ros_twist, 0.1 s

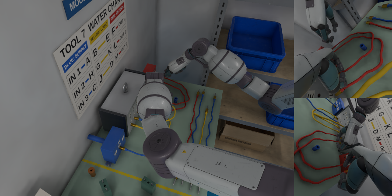R 605 -530 107, 30 -34 -89, 67 74 -5, 12, tips 24 35 133, 26 81 135, 9 54 93. L 661 -363 42, 25 8 -96, -8 99 7, 0, tips 25 -44 133, 28 -70 136, 9 -53 89. Base. Camera 340 441 961, 28 -62 -73, -92 -40 0

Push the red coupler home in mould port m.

right_twist: {linear: {x: 0.000, y: 0.000, z: 0.000}, angular: {x: 0.00, y: 0.00, z: 0.00}}
right_gripper: {position: 0.012}
right_thumb: {thumb_x: 0.000, thumb_y: 0.000, thumb_z: 0.000}
right_index: {index_x: 0.000, index_y: 0.000, index_z: 0.000}
right_middle: {middle_x: 0.000, middle_y: 0.000, middle_z: 0.000}
left_twist: {linear: {x: 0.039, y: 0.007, z: 0.004}, angular: {x: 0.00, y: 0.00, z: 0.00}}
left_gripper: {position: 0.000}
left_thumb: {thumb_x: 0.000, thumb_y: 0.000, thumb_z: 0.000}
left_index: {index_x: 0.000, index_y: 0.000, index_z: 0.000}
left_middle: {middle_x: 0.000, middle_y: 0.003, middle_z: -0.014}
cmd_vel: {linear: {x: 0.000, y: 0.000}, angular: {z: 0.00}}
